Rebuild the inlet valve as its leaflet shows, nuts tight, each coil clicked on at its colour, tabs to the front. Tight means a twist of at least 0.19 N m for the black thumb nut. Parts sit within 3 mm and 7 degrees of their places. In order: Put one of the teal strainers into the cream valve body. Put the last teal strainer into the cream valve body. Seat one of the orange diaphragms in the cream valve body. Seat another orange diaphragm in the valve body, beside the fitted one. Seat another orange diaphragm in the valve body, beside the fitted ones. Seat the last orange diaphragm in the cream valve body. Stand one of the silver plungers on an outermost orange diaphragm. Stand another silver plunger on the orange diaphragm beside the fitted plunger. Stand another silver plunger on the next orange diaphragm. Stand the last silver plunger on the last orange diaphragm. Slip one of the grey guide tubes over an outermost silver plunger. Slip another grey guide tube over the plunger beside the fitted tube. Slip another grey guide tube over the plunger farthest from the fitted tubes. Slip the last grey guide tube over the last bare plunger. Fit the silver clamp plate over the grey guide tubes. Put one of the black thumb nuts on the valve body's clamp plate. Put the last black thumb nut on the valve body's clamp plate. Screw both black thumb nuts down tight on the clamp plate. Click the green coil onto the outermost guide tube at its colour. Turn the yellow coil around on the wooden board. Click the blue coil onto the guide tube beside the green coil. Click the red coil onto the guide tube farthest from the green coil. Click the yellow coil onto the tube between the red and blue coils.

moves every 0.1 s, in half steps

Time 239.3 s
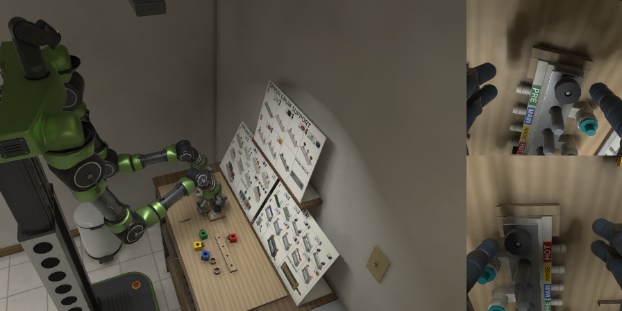C540 R484820529500600500410500455092t500445646i512554647m488554647e410766457 L466819573500600500586500551092t500555646i512446647m488446647e367767544

L488500502
L476500504
L470500496
L474498484
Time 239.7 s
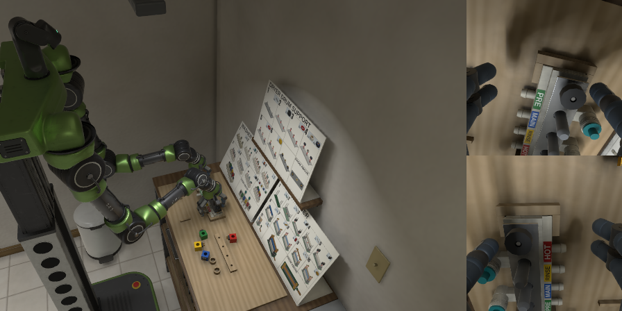C540 R484820529500600500410500455092t500445646i512554647m488554647e410766457 L463819573500600500586500551092t500555646i512446647m488446647e364768543

L486498476
L498500474
L506500472t500496500
L510500470
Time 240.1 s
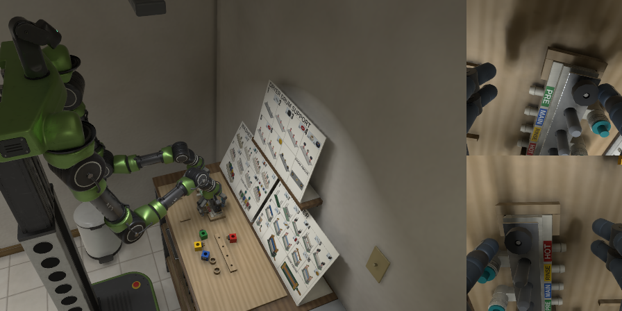C540 R484820529500600500410500455092t500445646i512554647m488554647e410766457 L463819570500600500586500551098t500561645i512446647m488446647e363768543

R486498500 L510500470t500492501
R474498502 L510500474t500491501
R470498496 L512500484t500492501
R476498486 L516498498t500494501
